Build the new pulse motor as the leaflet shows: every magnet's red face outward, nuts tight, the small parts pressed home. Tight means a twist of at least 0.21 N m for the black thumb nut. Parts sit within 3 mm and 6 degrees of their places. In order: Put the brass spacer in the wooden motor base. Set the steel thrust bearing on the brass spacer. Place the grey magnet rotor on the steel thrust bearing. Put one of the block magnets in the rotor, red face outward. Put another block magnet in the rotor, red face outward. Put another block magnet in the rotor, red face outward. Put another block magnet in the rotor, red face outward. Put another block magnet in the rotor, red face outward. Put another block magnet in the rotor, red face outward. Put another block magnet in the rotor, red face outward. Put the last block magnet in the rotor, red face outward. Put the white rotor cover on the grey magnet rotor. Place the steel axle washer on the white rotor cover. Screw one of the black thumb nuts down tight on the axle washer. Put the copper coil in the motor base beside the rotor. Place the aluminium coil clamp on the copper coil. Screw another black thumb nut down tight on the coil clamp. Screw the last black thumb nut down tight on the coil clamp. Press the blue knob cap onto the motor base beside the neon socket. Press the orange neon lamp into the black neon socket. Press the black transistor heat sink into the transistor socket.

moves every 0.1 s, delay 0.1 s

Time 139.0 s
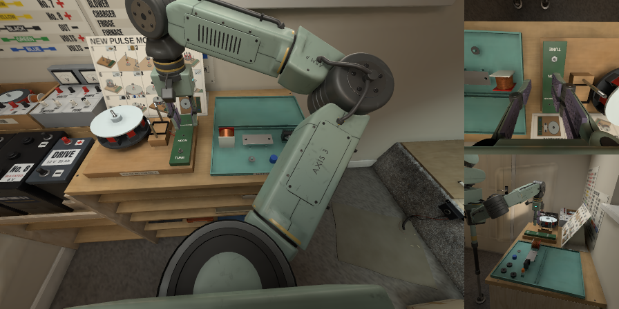C552 R470577340500600501400500493038e550537311 E497552

R558522487e547524465
R556522487e542518459
R555523487e538509451
R553523488499499500500e533512452
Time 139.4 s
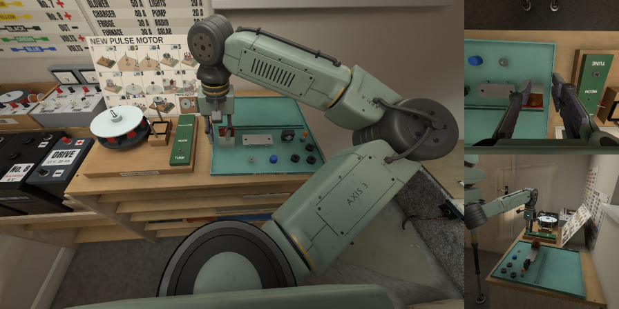C552 R495587334500600500400500493038e570546295 E497552

R548523489e526511455
R537520493e517502462
R526513496500500499500e509499474
R516509498
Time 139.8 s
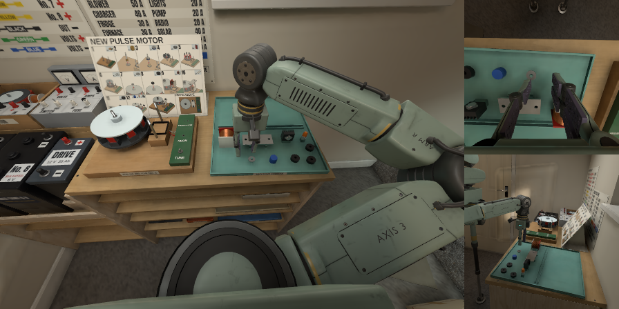C552 R513596331499600500400499493038e582550275 E497552

R510508499
R507506500
R504505500
hold
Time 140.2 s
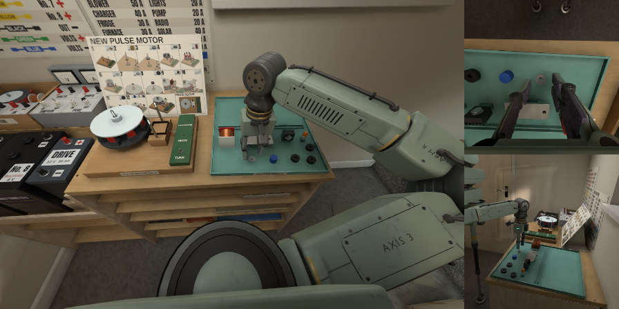C552 R518599330500600500400500493038e584552270 E497552

hold
hold
R501500500
hold
R500500500
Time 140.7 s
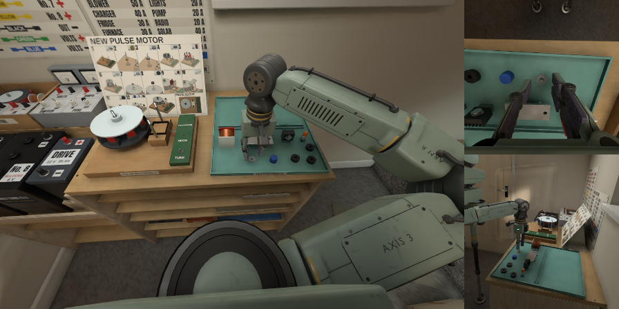C552 R518600330500600500400500492038e584552270 E497552

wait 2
R500506501500499500500
R499513502
R500516502500499500500
R500514500
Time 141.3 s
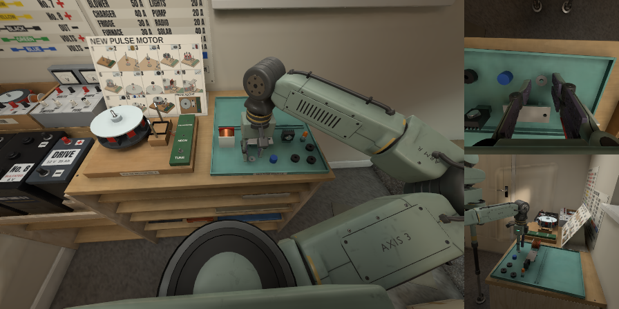C552 R518602331500600500400500492038e584554271 E497552

R500509500
hold
hold
R500499500500500500474
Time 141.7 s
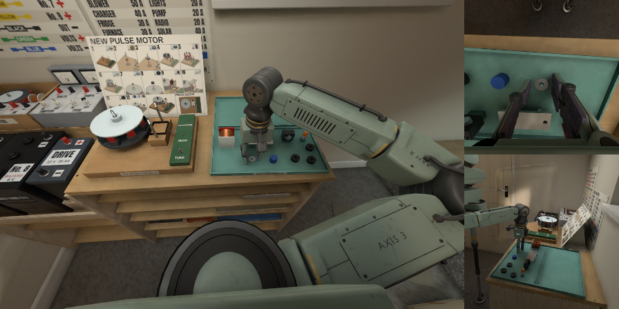C552 R518606331500600500400500491038e585556271 E497552

hold
hold
hold
hold
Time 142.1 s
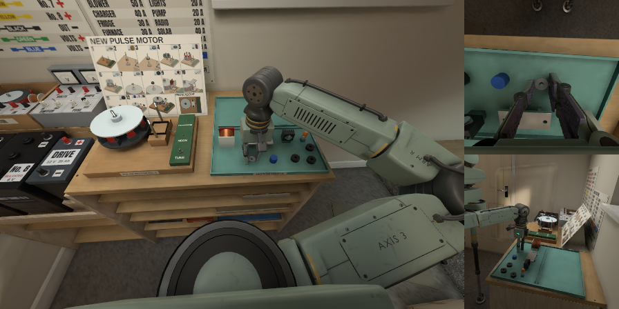C552 R518606331500600500400500491023e585556271 E497552

hold
hold
hold
hold
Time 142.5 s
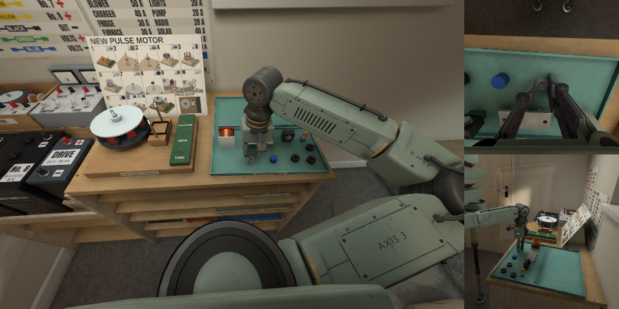C552 R518606331500600500400500491021e585556271 E497552

hold
R500494500
R498486500e498490500
R489475500e493481507
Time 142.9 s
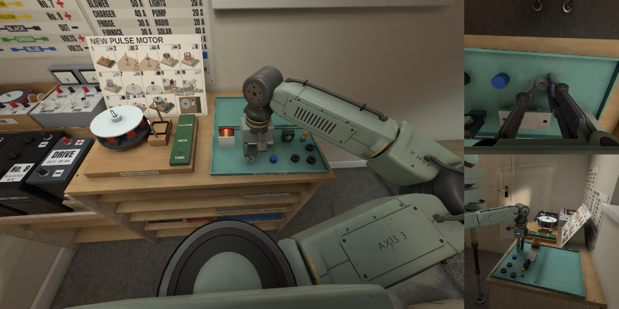C552 R518605331500600500400500491021e585555271 E497552

R478467502
R464467507
R452473512
R445477514e466473544
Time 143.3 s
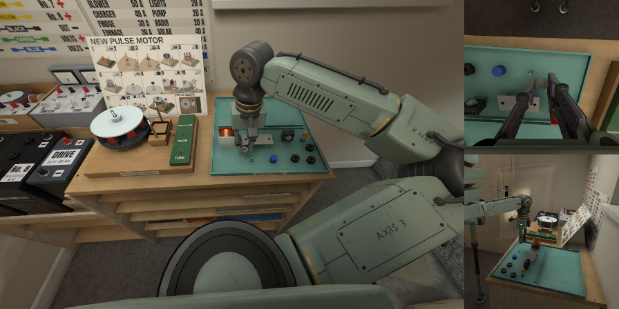C552 R508593332500600500400500491021e579546278 E497552

R443479513e463473540
R443480512e461483542
R443481512e459496545
R442481513
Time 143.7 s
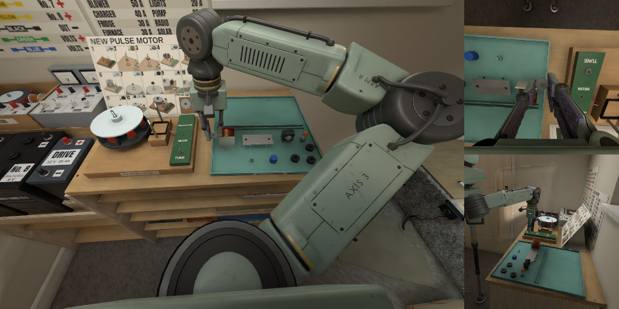C552 R484583338500600499400500491021e563536298 E497552

R442481512
R442481510e449497534
R443483509e448500531
R443487511e446495523
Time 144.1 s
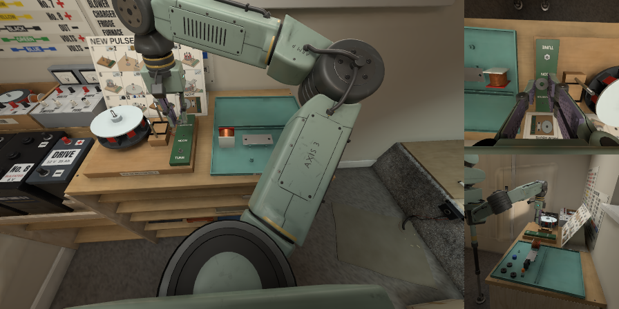C552 R458574343500600499400500491021e541533315 E497552

R443490512e445492516
R442494514e444496513
R444498515e445499511
R447500513e447501507
